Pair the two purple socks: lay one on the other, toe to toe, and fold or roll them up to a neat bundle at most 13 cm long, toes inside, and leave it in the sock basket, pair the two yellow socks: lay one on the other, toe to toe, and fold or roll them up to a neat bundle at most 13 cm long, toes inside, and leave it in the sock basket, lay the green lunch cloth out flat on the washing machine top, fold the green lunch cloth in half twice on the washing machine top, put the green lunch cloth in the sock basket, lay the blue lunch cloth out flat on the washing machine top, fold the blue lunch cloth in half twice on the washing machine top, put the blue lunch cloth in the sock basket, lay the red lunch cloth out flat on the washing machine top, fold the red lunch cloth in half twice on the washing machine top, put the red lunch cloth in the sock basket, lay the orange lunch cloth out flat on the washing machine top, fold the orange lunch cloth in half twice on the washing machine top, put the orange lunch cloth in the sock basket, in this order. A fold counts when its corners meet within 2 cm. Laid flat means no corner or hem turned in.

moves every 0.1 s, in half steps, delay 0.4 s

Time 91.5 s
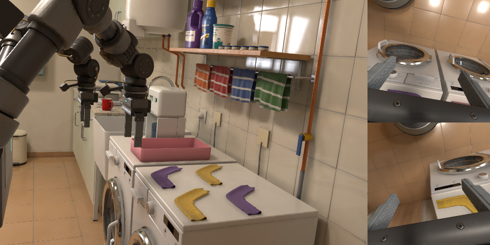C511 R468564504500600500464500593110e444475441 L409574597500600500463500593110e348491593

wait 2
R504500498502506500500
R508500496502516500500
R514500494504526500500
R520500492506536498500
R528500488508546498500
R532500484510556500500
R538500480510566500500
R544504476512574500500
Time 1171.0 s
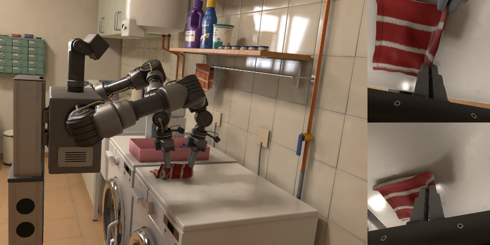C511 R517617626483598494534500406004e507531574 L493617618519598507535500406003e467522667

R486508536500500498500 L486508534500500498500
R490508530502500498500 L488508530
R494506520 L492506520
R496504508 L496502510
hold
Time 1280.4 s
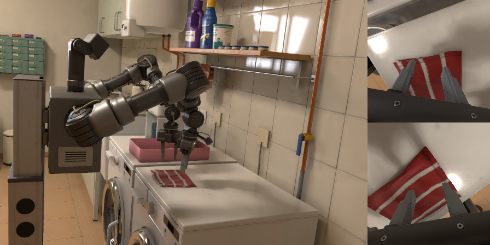C511 R511615609489599496486494401047e508519555 L492617645503600502597497477046e459516688

R508502520502484506500 L488504496500532498500
R506502522502484506500 L490504496500534498500
R506502524502484506500 L490504496502536498500
R504502526502484508500 L490506494502538496500
R502504526504484508500 L492506494502538496500e500494496
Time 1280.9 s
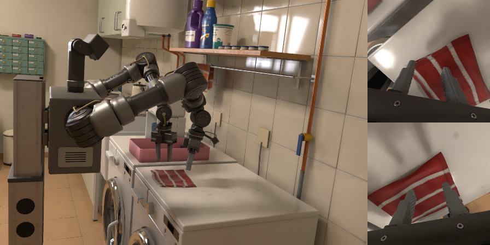C511 R515615613484599495501495400047e507521561 L487618643508600503585495448046e458515688

R500504528504484506500 L492506494502538498500e500494496
R500504528502486506500 L492506496502538498500e500498498
R498504528502488506500 L492508496502536498500e500502502
R496506530502492504500 L494508496502534498500
R494506530502494502500 L494508496502532498500
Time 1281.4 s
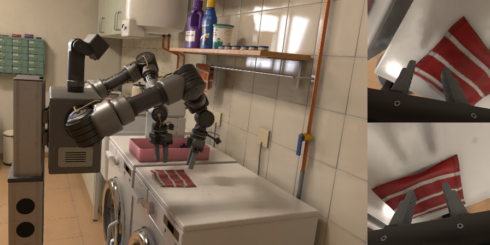C511 R516616619479598494515498401047e506523569 L485619642511599501564494424046e458514688

R492506528500496502500 L494508496502530498500
R488506530 L494506498502524498500
R486506536 L496506498500520498500
R482506542498500500500 L496508498500514500500
R480508546 L498508498500510500500
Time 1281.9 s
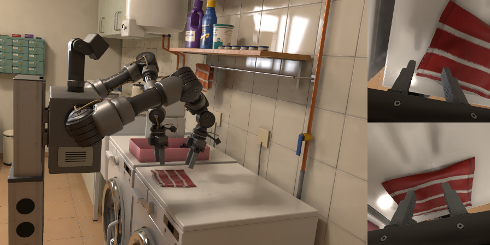C511 R516617627475597494524500403047e503526577 L483621641512599499538495408046e458515688

R478510546496500498500 L500508500
R480512546 L500506500
R482512542496500498500 L500506500
R484510538 L500508500
R488510528498500500500 L500508500
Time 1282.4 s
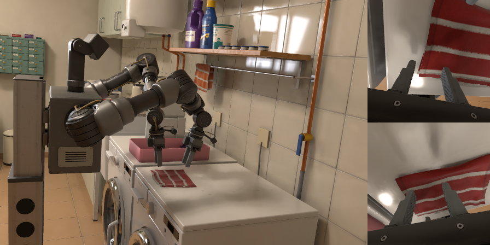C511 R512619637475596492524498403047e498530588 L483623640513599498524495403046e459516688

R492512518 L500508500
R496514508 L500508500
R498514504500500498500 L500508500
R500516500 L500506498
R498516500 L498506498
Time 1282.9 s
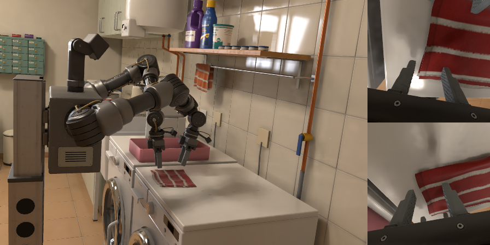C511 R508622646476596489524495403047e492535597 L483625641513599498524495403046e460518688

R500512500 L498504500
R500508500
L500500500
R500502498
hold
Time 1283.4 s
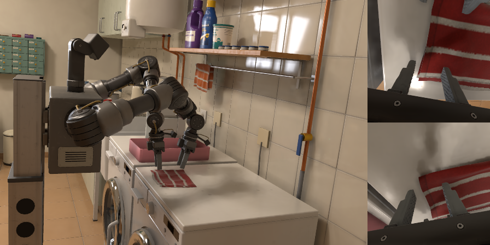C511 R507626647476597489524495403047e492537598 L483627640513599498524495403046e461519688

R500500500
hold
R500502500 L500502500
R500506500 L500506500
R500510500 L500510500
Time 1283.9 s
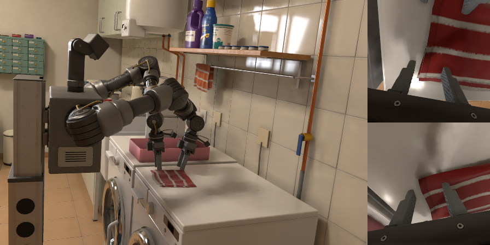C511 R507627647477597489524495403047e492537598 L483627641513599498524495403046e461519688

R500512500 L500512500
R500512500 L500512500
R500510500 L500512500
R500508500 L500508500
R500506500 L500506500
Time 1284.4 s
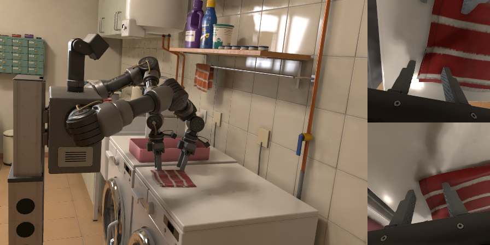C511 R507628647477597489524495403047e492539598 L483628641513599498524495403046e461521688

hold
hold
hold
hold
R500500496500500500495 L500502496500500500497e500496494
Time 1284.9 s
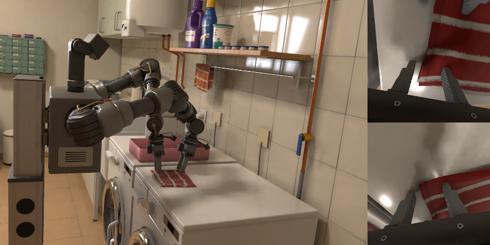C511 R507630647476597489524495403047e493540599 L483631641513599498524495403046e462522688

R500500494498500500490 L500500494500500500492e500496492
R502500494 L502500492498500500500e500498496
R502500494498500500496 L502502494498500498494
R502500494 L502502496498500498500
R500500494498500500493 L500500496498500500493
R500500494 L502500494
R502500494496500498496 L502500494498500500496
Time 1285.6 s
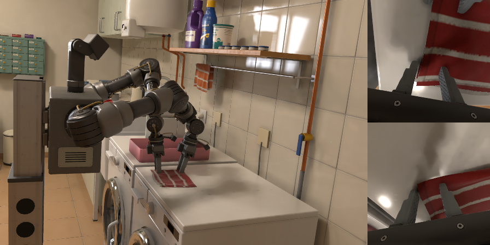C511 R508630646477597488524494403033e493540598 L483631639513599498524494403033e462522687

R502500494 L502500494496500498500
R500500494496500500495 L500500494496500498495
R500500494496500500500 L502500494496500498500
R502500494496500498500 L502502494496500500500
L502500496496500500500
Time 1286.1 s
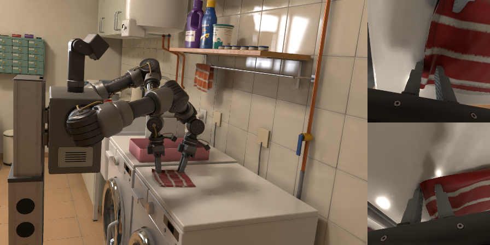C511 R508630644477596486524492403022e492540599 L483631638513599496524493403022e462522688

hold
L500502498
hold
hold
R498500500496500500500
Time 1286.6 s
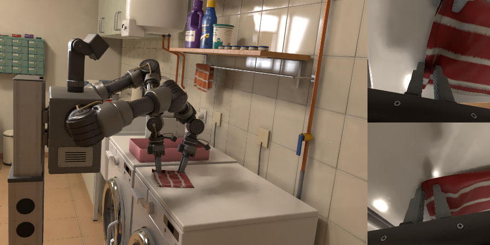C511 R508630643478596484524489403017e492539600 L483630637514599493524489404017e462523689

R498498500494500500500
hold
R502500500498500500507
R502500498
R500500496500500500513
R500500494
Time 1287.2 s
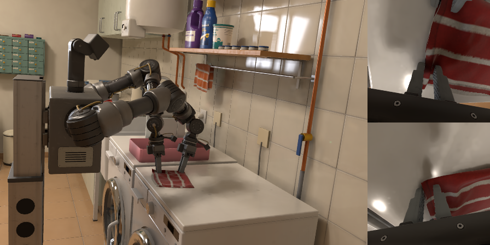C511 R508630643478596481524487404017e490540602 L484630637514599493524489404017e462523689

R502500492500500500506
R502500490
R502500492502500500500
R502502494504500500500
R502502496506500502500 L500502500500500500503
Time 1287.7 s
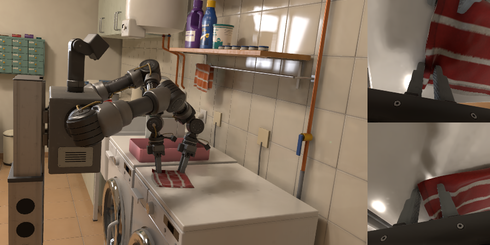C511 R508630642478596481524487404036e490539601 L484631637514599493524489404017e462523689

R500504498510500502500
R500504500512500504500
R500504500510500504500 L500502500500500500497
R500502502506500502500
R500502502504500500500
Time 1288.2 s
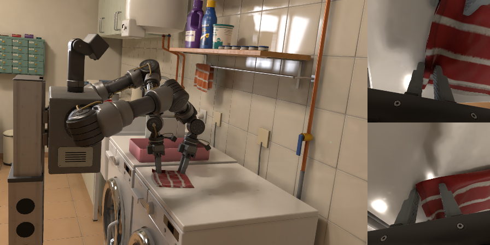C511 R509630641478596486524491403036e494538596 L484630637515599492524489404020e462523689

hold
hold
hold
hold
hold
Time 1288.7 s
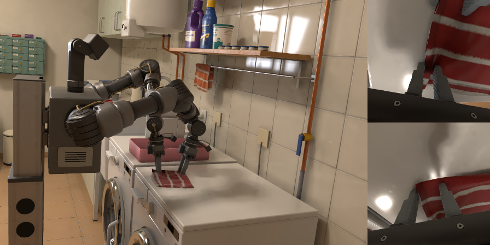C511 R509630641476597491524497403036e498538592 L483630637515599492524489404017e462523689

R502502498500500500493 L500502500500500500503
R502502496498500500490
R502502494
R500502494498500500490 L500502502500500500497
R500502494498500500495
R502502494496500500492
R502502494
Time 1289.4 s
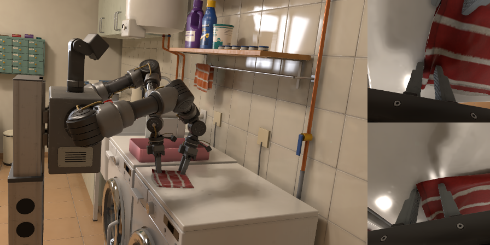C511 R509630641476597490524496403026e498538592 L484630637515599492524489404020e462523689

R502502496496500500500
R502502496
hold
hold
R502502496498500498497 L500502498498498500497
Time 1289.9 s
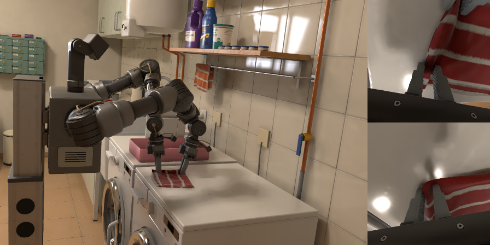C511 R509630639476596489524494403016e498538592 L483630637515599492524489404017e462523689

R502502494496500498492 L502502496498498500490
R502502494494500498492 L502502492498500500500
R502504494496500498497 L502502492
R502504494e502510504 L502502494
R502504492498500500500e506512498 L502502494
L502504494
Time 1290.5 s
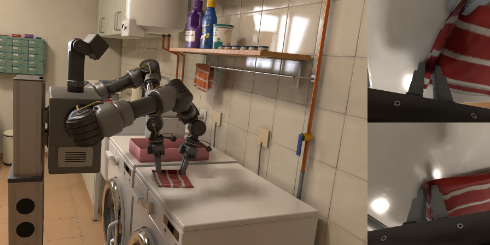C511 R509630639477596486524492403007e496538594 L484631637515599492525488404008e462523689

R502504494 L500504494
hold
hold
hold
hold
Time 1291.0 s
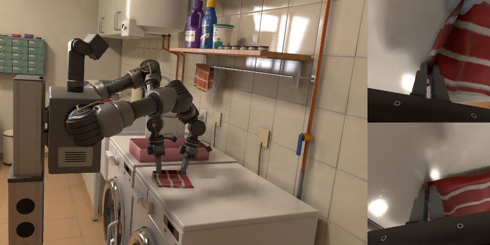C511 R510630637478596484524490403005e497539594 L484631635515599491524488404008e463523688

hold
R500502498504500500500 L502500500504500500500
R500496500508500502500 L502496500508500502500
R500490498512500502500 L502488496512500502500
R502482500514500502500 L502482494514500502500
R500478498514500502500 L502478494514500502500
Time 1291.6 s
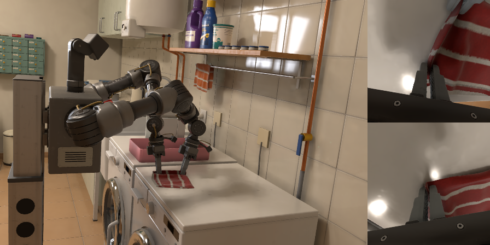C511 R510630637478596485524490403005e498538593 L484630635515599492524489404008e463523687

R500476498510500502500 L502478492510500500500
R502478496506500500500 L504478490506500498500
R502480494 L504480486
R504480488 L506480484
R506480484500500498500 L508478480
